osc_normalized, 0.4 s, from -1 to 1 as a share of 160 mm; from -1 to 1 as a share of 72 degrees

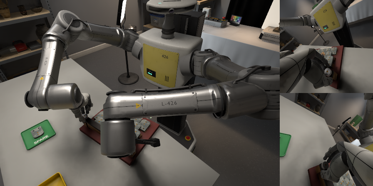R 571 -87 82, 0 0 -100, -71 -70 1, 33, tips 15 26 134, 25 76 135, 7 76 135, -10 43 71. L 556 168 83, -1 1 -100, 71 71 0, 34, tips 14 -26 135, 26 -76 136, 7 -76 136, -11 -44 72. Base. Camera 772 408 589, -58 -50 -64, -63 78 -4

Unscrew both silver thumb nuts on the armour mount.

[0.003, 0.016, 0.003, 0.000, 0.000, 0.000, 0.34, 0.000, 0.000, 0.000, 0.000, 0.000, 0.000, 0.000, 0.000, 0.000, 0.000, 0.000, 0.000, -0.008, -0.007, -0.012, 0.000, 0.000, 0.000, 0.35, 0.000, 0.000, 0.000, 0.000, 0.000, 0.000, 0.000, 0.000, 0.000, 0.000, 0.000, 0.000, 0.000, 0.000, 0.000]
